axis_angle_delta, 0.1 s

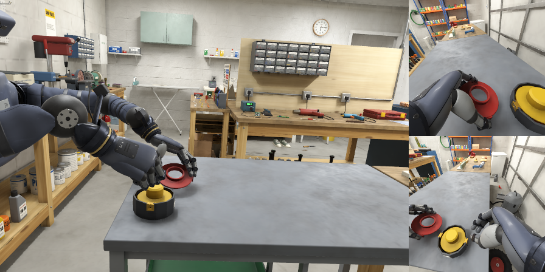R 553 -359 128, 18 56 -81, 95 -31 0, 5, tips 15 37 125, 24 57 125, 7 57 125, -10 40 66, -21 39 60. L 635 -149 49, 6 -51 -86, -99 5 -9, 96, tips 15 12 122, 21 -98 127, 3 -109 125, -12 -98 122, -27 -98 106. Camera 550 -947 371, 21 95 -24, 98 -20 6

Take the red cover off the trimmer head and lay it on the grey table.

right position: 0.0 0.0 0.0; rotation: 0.59 -0.55 -0.59 0.1; gripper: 0.6; thumb: 0.0 0.0 0.0; index: 0.0 -0.1 0.0; middle: 0.0 0.0 0.0; ring: 0.0 0.0 0.0; little: 0.0 0.0 0.0
left position: 0.5 1.1 -2.0; rotation: 0.56 -0.38 0.73 1.5; gripper: 8.5; thumb: -0.2 -0.7 0.0; index: -0.1 0.0 0.0; middle: 0.2 1.6 0.2; ring: 0.0 0.1 0.0
